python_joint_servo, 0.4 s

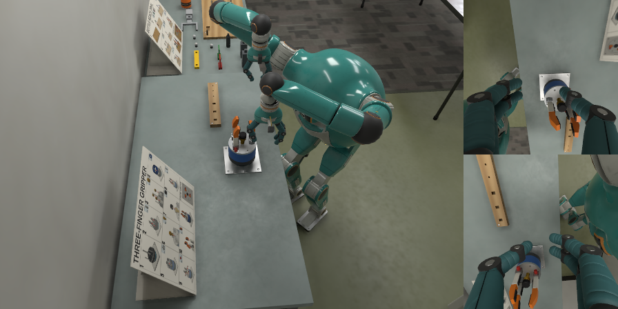R joints 154 90 -71 134 -39 102 125, 277 -202 262, -1 -1 -100, -77 64 0, 26, tips 0 -22 145, 12 21 147, -12 21 147. L joints 148 53 -83 89 -60 100 28, 485 54 258, 0 0 -100, 74 -67 0, 59, tips 0 39 146, 12 -37 147, -12 -37 147. Torso joints 333. Base. Camera 1118 595 1153, -43 -48 -77, -75 66 0
right.servo_j([2.695, 1.564, -1.234, 2.336, -0.688, 1.789, 2.176])
right.gripper.move(0.026)
right.move_thumb(0.000, -0.022, 0.145)
right.move_index(0.012, 0.021, 0.147)
right.move_middle(-0.012, 0.021, 0.147)
left.servo_j([2.587, 0.924, -1.443, 1.552, -1.052, 1.738, 0.489])
left.gripper.move(0.059)
left.move_thumb(0.000, 0.039, 0.146)
left.move_index(0.012, -0.037, 0.147)
left.move_middle(-0.012, -0.037, 0.147)
torso.move(0.333)
base.move(0.000, 0.000, 0.000)

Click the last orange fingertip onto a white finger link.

finish()
